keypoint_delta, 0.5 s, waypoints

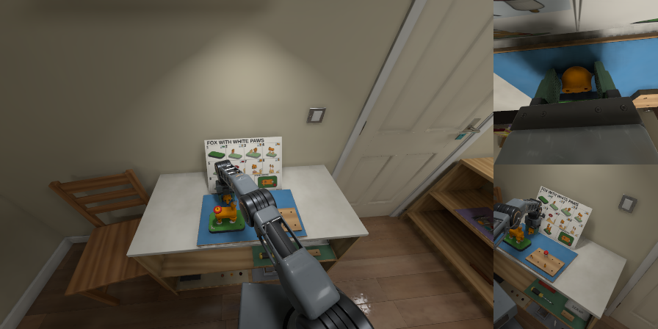R -107 731 563, 3 98 -17, 98 0 18, 58. Base. Camera 761, 0 66 75, 100 0 0

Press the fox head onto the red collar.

R500476499512500502487500498 B500500500
